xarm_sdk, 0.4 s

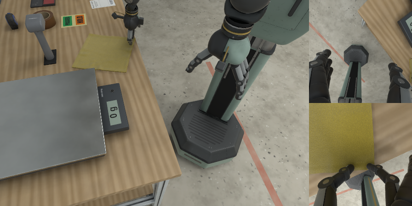R 178 -554 905, -1 -8 -100, -92 -38 5, 27, tips 0 -23 145, 23 102 129, 0 22 147, -23 103 129. L 482 -61 1167, 0 0 -100, 0 -100 0, 126, tips 0 76 145, 23 -74 147, 0 -74 147, -23 -74 147. Camera 895 -34 1566, -52 -26 -81, -49 87 4
right.set_servo_cartesian([177.9, -553.8, 905.1, 177.4, -4.0, -67.3])
right.set_gripper_position(184)
right.move_thumb(0.0, -23.4, 144.8)
right.move_index(23.0, 102.4, 129.0)
right.move_middle(0.0, 21.7, 146.8)
right.move_ring(-23.0, 102.6, 129.1)
left.set_servo_cartesian([481.9, -61.1, 1166.6, -179.9, 0.1, 0.0])
left.set_gripper_position(850)
left.move_thumb(0.0, 75.8, 144.9)
left.move_index(23.0, -74.1, 146.5)
left.move_middle(0.0, -74.1, 146.5)
left.move_ring(-23.0, -74.1, 146.5)

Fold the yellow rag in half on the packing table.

right.set_servo_cartesian([176.1, -551.6, 895.0, 177.6, -3.9, -67.8])
right.set_gripper_position(186)
right.move_thumb(0.0, -23.3, 145.1)
right.move_index(23.0, 103.0, 128.5)
right.move_middle(0.0, 22.1, 146.9)
right.move_ring(-23.0, 102.5, 129.2)
left.set_servo_cartesian([482.0, -61.0, 1166.6, -179.9, 0.1, 0.0])
